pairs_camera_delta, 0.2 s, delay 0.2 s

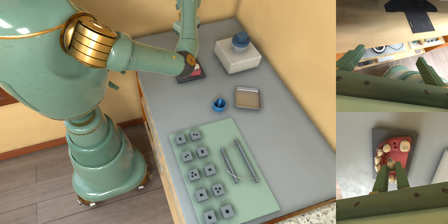R 77 -312 1142, -1 55 84, 81 -49 33, 16. L -248 -166 1296, 74 52 43, -16 75 -64, 110. Base. Camera 1787, -1 -56 -83

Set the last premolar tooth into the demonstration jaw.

R: position x=-4 y=-7 z=+39 rotation rx=+0.5 ry=+2.1 rz=+2.2 grip=-16 | L: position x=+0 y=+0 z=+0 | base forward=+0 left=+0 turn_left=+0.0
